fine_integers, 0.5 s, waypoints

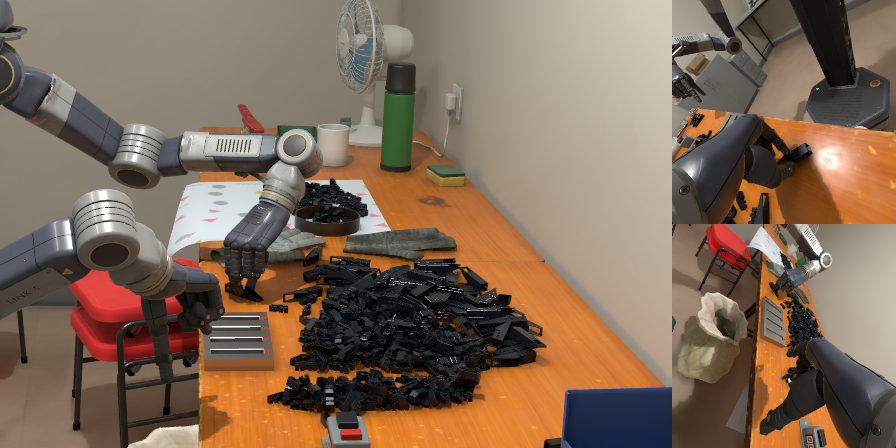R 405 -320 843, 26 3 -97, 41 90 14, 72, tips 15 -12 123, 16 105 124, 6 43 74, -9 40 67, -21 39 59. L 493 111 770, -1 -1 -100, 70 72 -1, 4, tips 15 -32 124, 16 -59 126, 6 -44 73, -10 -40 65, -21 -39 58. Base. Camera 413 -1566 1377, 13 95 -28, 99 -12 4
40466,-31964,84339,6283,28215,1279,7163,1512,-1229,12299,1554,10548,12381,587,4319,7411,-943,4006,6658,-2104,3940,5930,49349,11143,77033,-11828,-29070,153,382,1472,-3237,12414,1569,-5852,12568,628,-4386,7264,-970,-4005,6474,-2133,-3911,5846,0,0,0

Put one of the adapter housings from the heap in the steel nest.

40469,-31976,84332,6280,28211,1269,7192,1493,-1193,12310,1572,10564,12422,586,4318,7401,-947,4022,6657,-2087,3945,5929,49328,11234,79463,-11827,-29069,154,0,1494,-3756,12277,1644,-5299,12418,630,-4387,6874,-965,-4098,6081,-2039,-4014,5519,-25,-10,1
